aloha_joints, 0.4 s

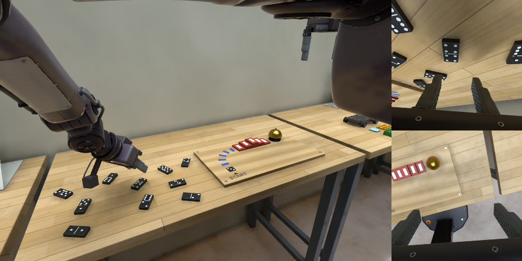R joints 132 34 -117 100 -83 33 149, 480 -173 338, 0 0 -100, 0 -100 0, 110. L joints 94 103 -130 100 -24 18 54, 406 460 55, 52 -37 -77, 58 82 0, 44. Torso joints 760. Base. Camera -148 397 379, 91 -19 -38, -22 -98 -2
[1.646, 1.790, -2.261, 1.745, -0.414, 0.320, 0.938, 0.40, 2.308, 0.599, -2.046, 1.744, -1.454, 0.578, 2.604, 1.00, 0.760, 0.000, 0.000, 0.000]

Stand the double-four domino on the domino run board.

[1.496, 1.814, -2.211, 1.781, -0.304, 0.302, 0.967, 0.40, 2.311, 0.596, -2.046, 1.737, -1.458, 0.582, 2.599, 1.00, 0.757, 0.000, 0.000, -0.001]
